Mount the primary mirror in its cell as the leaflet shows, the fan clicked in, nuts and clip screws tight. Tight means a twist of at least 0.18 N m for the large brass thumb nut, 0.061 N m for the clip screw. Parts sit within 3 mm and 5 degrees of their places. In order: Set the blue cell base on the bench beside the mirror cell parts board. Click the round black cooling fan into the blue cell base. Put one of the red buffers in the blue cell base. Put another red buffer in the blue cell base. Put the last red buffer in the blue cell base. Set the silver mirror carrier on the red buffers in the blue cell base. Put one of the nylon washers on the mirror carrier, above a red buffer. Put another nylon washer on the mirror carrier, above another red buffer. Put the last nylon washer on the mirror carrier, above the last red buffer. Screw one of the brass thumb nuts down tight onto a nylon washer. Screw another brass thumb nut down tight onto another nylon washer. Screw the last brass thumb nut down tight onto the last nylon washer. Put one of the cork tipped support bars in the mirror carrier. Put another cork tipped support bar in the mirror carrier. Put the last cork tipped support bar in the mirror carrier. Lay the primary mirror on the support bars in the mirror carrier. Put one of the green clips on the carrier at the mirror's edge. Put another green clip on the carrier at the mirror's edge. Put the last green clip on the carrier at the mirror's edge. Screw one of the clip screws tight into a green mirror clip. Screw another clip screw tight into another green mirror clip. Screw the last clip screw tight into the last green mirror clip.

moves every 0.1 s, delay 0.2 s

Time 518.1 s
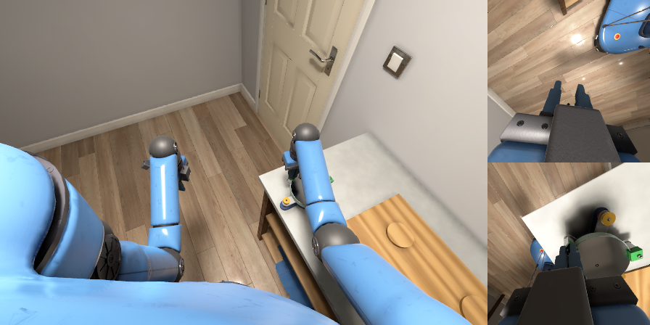C556 R545696363500600500600500497007e550638283 L442695352503600503479504402030e449656274

R500499500500556500500
R500499500500556500500
R501499500500556500500
R501499500500556500500
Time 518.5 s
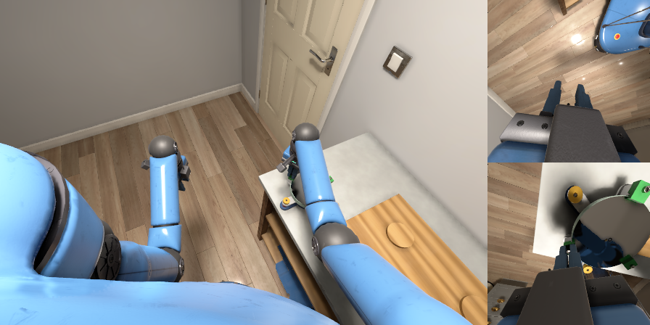C556 R545696363500600500564500423007e550638283 L442695352503600503479504402030e449656274

R501499500500556500500
R500499500500556500500
R500499500500555500500
R500499500500555500500
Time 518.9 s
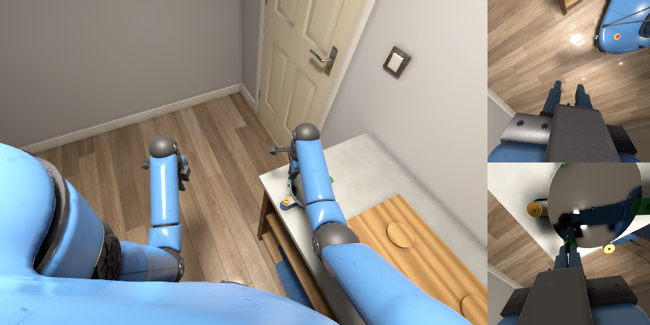C556 R545696363500600500484500401007e550638283 L442695352503600503479504402030e449656274

R501499500500556500500
R501499500500555500500
R500499500500551499515
R500499500500532499509
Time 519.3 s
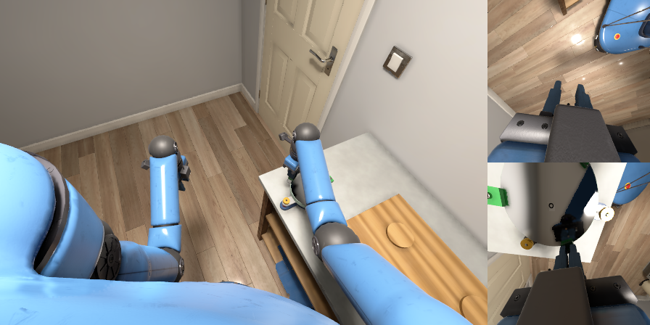C556 R545696363499600500421499438007e550638283 L442695352503600503479504402030e449656274

R500499500500511500500
hold
hold
hold
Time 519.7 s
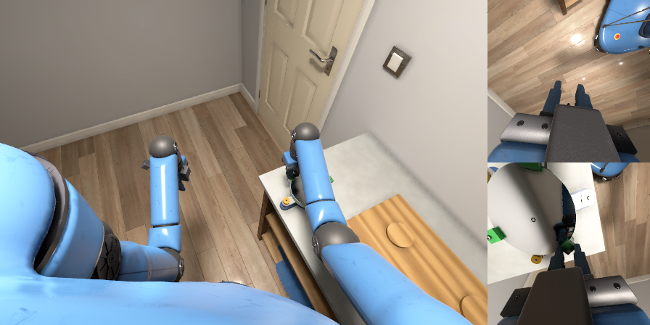C556 R545696363500600500404500473020e550637284 L442695353503600503479504402030e449656274

hold
hold
R500499499500477500500
R500498499500453500500
R500498500500445500500
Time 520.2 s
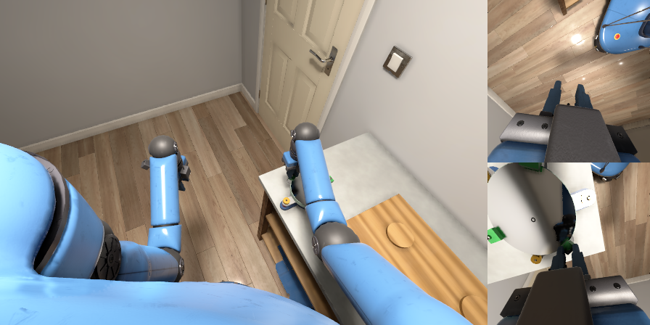C556 R545696363500600500405500468016e550638284 L442695352503600503479504402030e449656274

R500499500500444500500
R500499500500444500500
R500500500500444500500
R500500500500444500500
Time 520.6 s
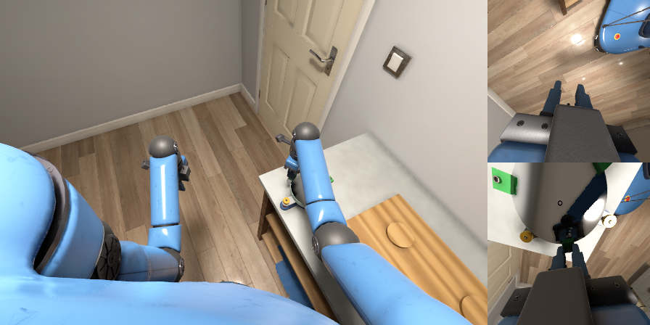C556 R545695363500600500451500413016e550638284 L442695353503600503479504402030e449656274

R500500500500444500500
R500499500500445500500
R500499499500445500500
R500500499500445500500
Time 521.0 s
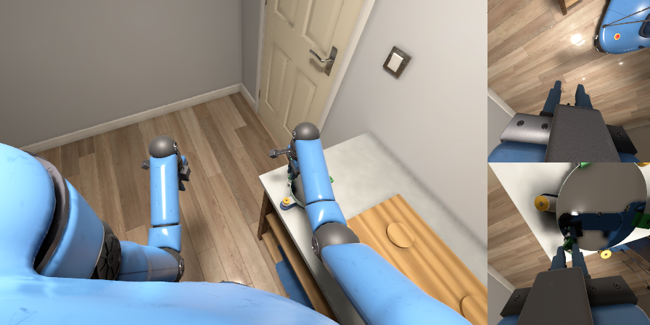C556 R545695363500600500543500410016e550638283 L442695352503600503479504402030e449656274

R501500500500445500500
R501500500500444500500
R500500500500444500500
R499500500500444500500
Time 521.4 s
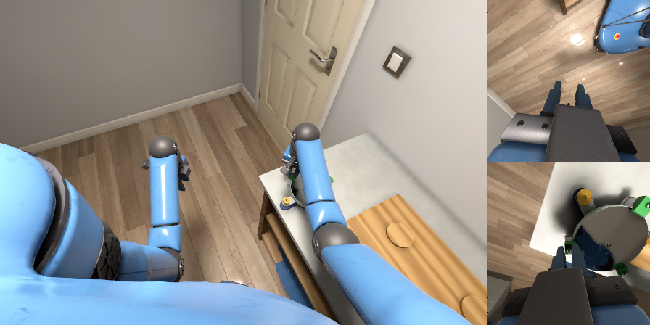C556 R545695363500600500593500462016e550638283 L442695353503600503479504402030e449656274

R500499500500444500500
R500499500500444499500
R500499500500445499500
R500500500500445500500
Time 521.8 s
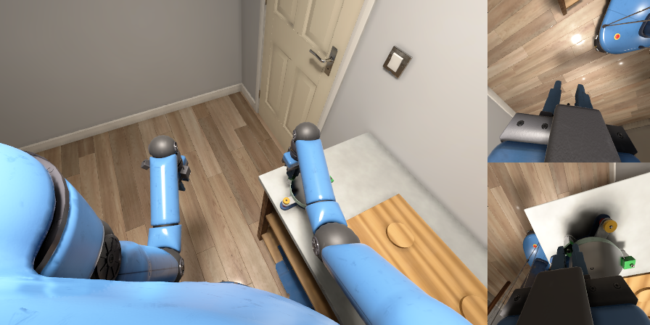C556 R545695363500600500589500546016e550638283 L442695352503600503479504402030e449656274

R500500500500444500500
R500500499500444500500
R500500499500445500500
R500500500500444500500
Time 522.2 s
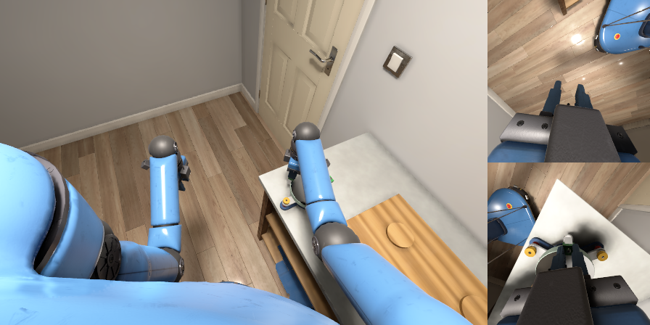C556 R545695363500600500514500599016e550638283 L442695352503600503479504402030e449656274

R500500500500444500500
R500500500500444500500
R500501500500448500484
R500500500500468500500
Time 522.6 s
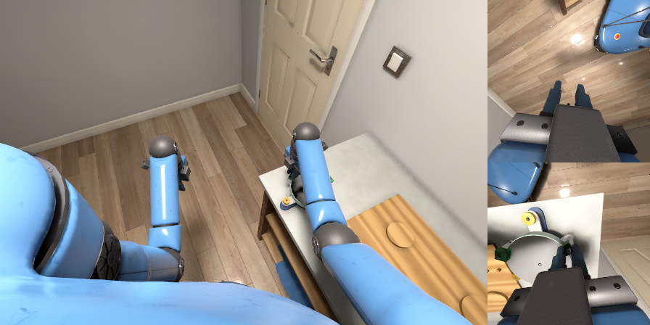C556 R545695363500600500434500576016e550637284 L442695352503600503479504402030e449656274

hold
hold
R500500500500504500500
R500500500500524500500
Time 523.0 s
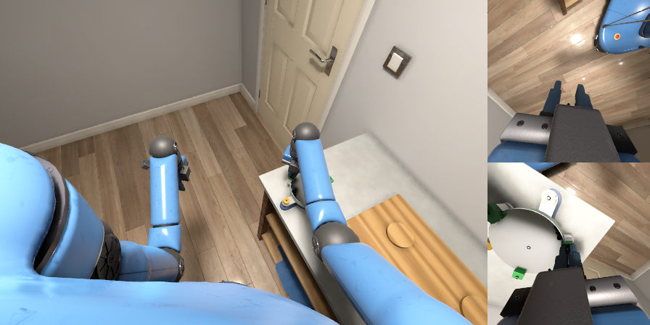C556 R545696363500600500411500545007e550637284 L442695352503600503479504402030e449656274

R500500500500545500500
R500500500500554500500
R500500500500555500500
R500500500501555500500
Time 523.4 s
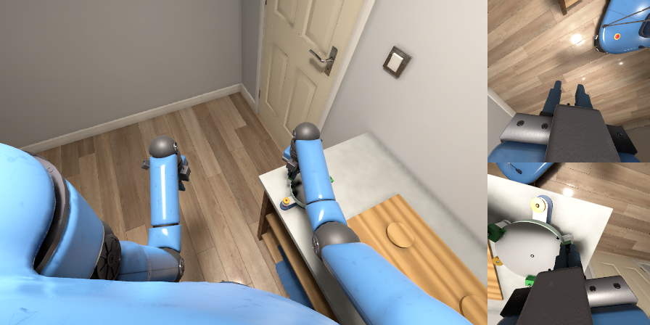C556 R545696363500600500440500580007e550637284 L442695353503600503479504402030e449656274

R500500500501555500500
R500500500500556500500
R500500500500556500500
R500500500500555500500
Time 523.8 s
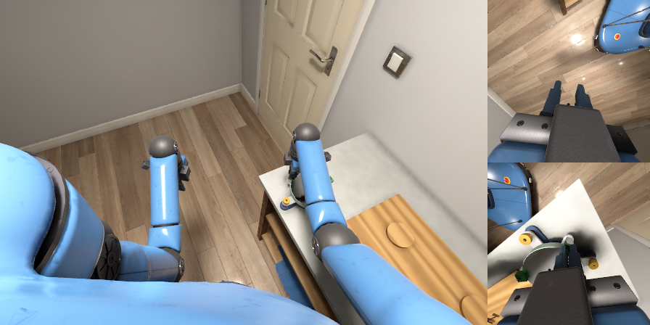C556 R545696363500600500520500598007e550638283 L442695353503600503479504402030e449656274

R500500500500555500500
R500500500500556500500
R500500501500556500500
R500500501500556500500
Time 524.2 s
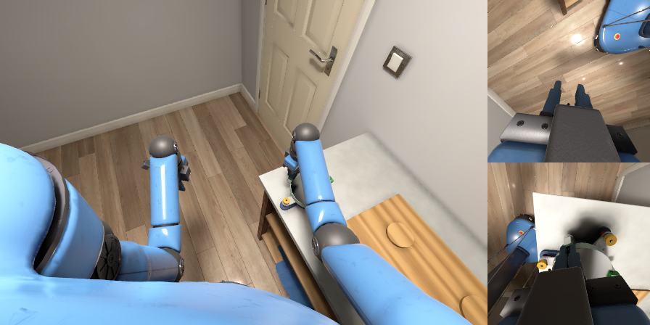C556 R545696363500600500587500549007e550638283 L442695353503600503479504402030e449656274

R500500501501555500500
R500500501501555500500
R500500501500556500500
R501500501500556500500
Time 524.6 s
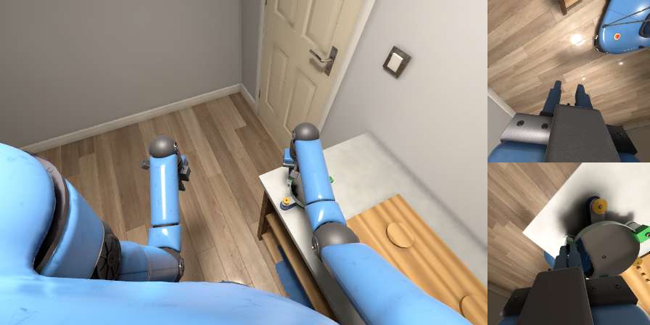C556 R545696363500600500597500477007e550638284 L442695353503600503479504402030e449656274

R501500501501556500500
R501500500501556500500
R501500500500555500500
R501500500500555500500
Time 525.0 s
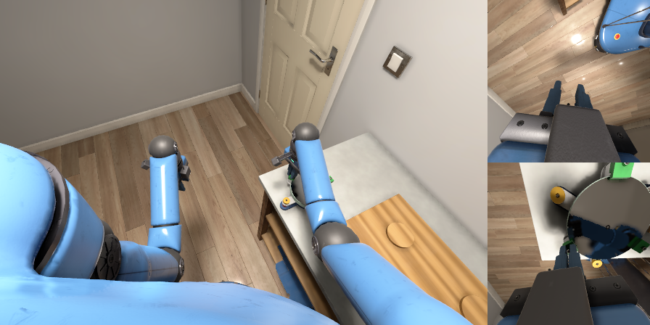C556 R545696363500600500537500407007e550638283 L442695353503600503479504402030e449656274

R501500500500556500500
R501500500500556500500
R501500500500556500500
R501500500500556500500
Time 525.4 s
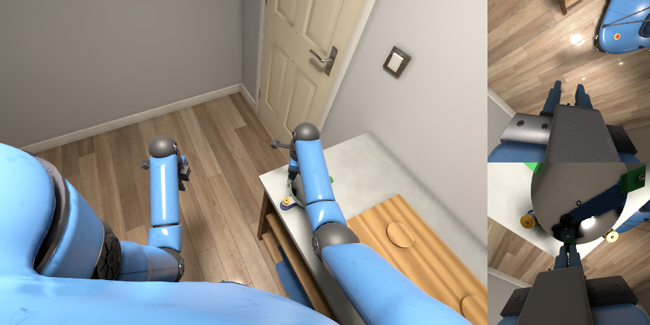C556 R545696363500600500464500407007e550638284 L442695353503600503479504402030e449656274

R501500500500552500514
R501500500500532500509
hold
hold
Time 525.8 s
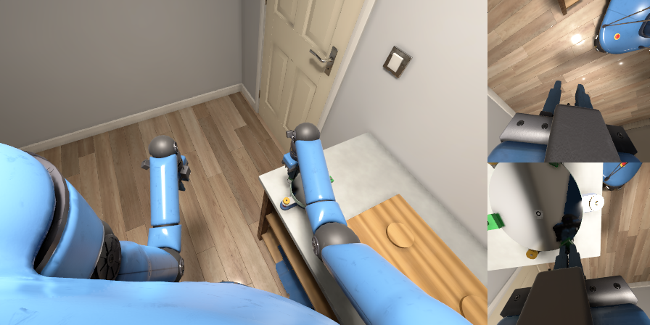C556 R545696363500600500407500464007e550638283 L442695353503600503479504402030e450656274

hold
R500500499500500500500
R499500499
hold
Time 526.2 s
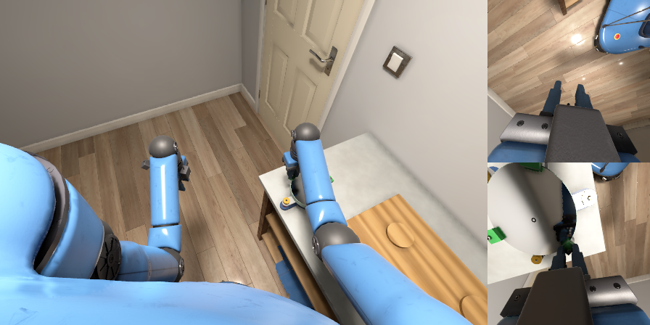C556 R545696363500600500404500473016e550638283 L442695352503600503479504402030e449656274

hold
hold
hold
R500499500500476500500
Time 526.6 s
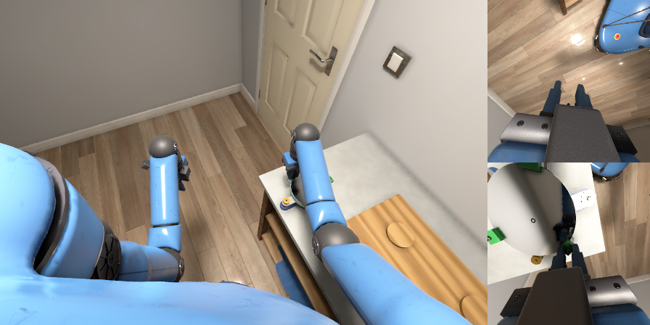C556 R545696363500600500404500473016e550638283 L442695353503600503479504402030e449656274

R500498500500452500500
R500498500500445500500
R500499500500445500500
R500500500500445500500
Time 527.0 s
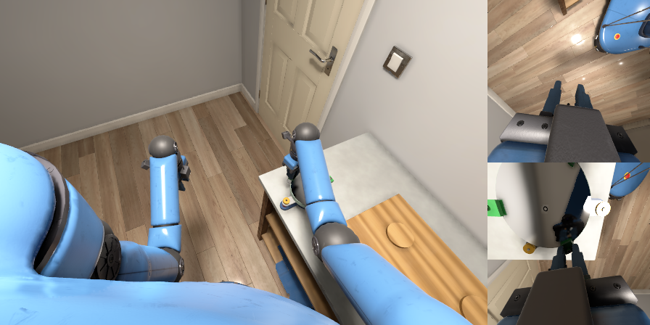C556 R545695363500600500433500425016e550638283 L442695352503600503479504402030e449656274

R500500500500445500500
R500500500500444500500
R500499500500444500500
R500499500500444500500
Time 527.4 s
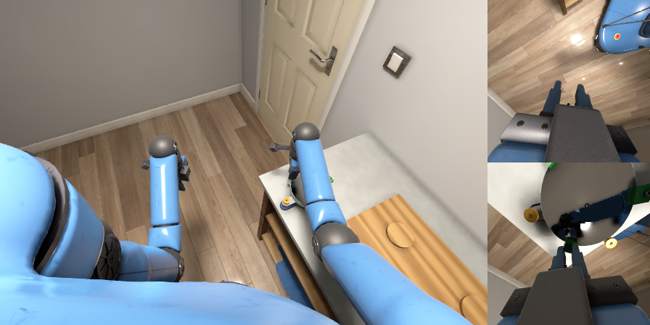C556 R545695363500600500501500400016e550638284 L442695352503600503479504402030e449656274

R500500499500444500500
R500500499500445500500
R500500500500445500500
R500500500500444500500
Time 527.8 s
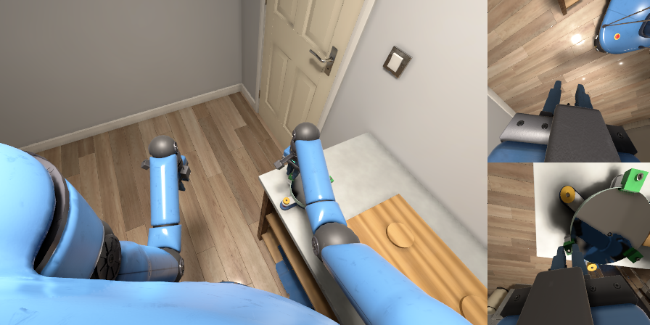C556 R545695363500600500576500436016e550638283 L442695352503600503479504402030e449656274

R500500500500444500500
R500499500500445500500
R500499500500445500500
R500500500500444500500
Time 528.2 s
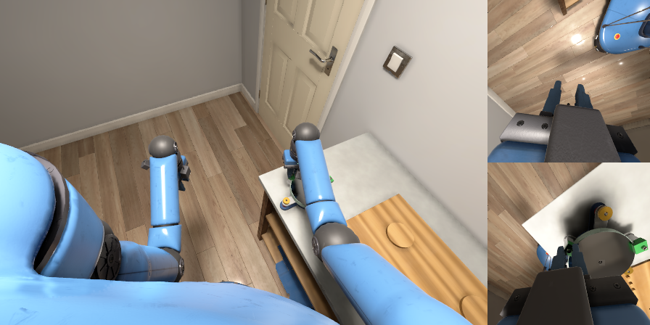C556 R545695363500600500597500525016e550638283 L442695352503600503479504402030e449656274

R500500500500444500500
R500499500501445500500
R500499499501445500500
R500500499500444499500
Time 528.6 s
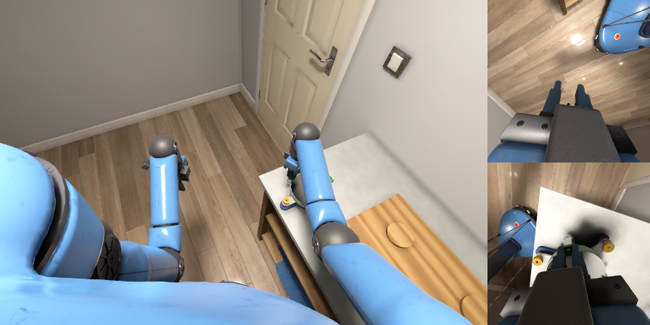C556 R545695363499600500544500590016e550638283 L442695352503600503479504402030e449656274

R500500500500444499500
R500500500500444500500
R500501500500445500500
R500501500500445500500
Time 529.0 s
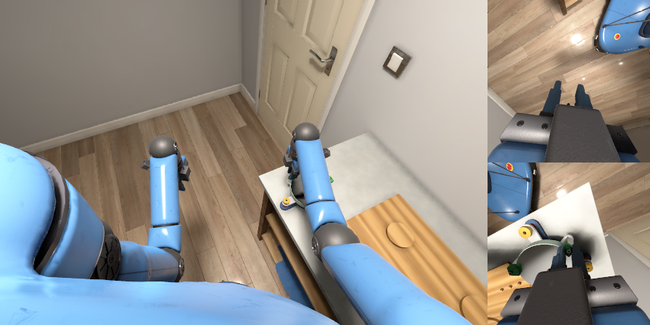C556 R545695363500600500461500592016e550638283 L442695353503600503479504402030e449656274

R500500500500448500484
R500500499500468500500
R500500499500489500500
hold
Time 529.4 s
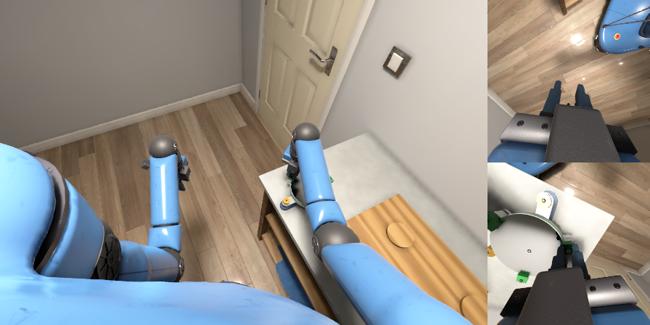C556 R545696363500600500412500548016e550637284 L442695352503600503479504402030e449656274

hold
hold
hold
hold
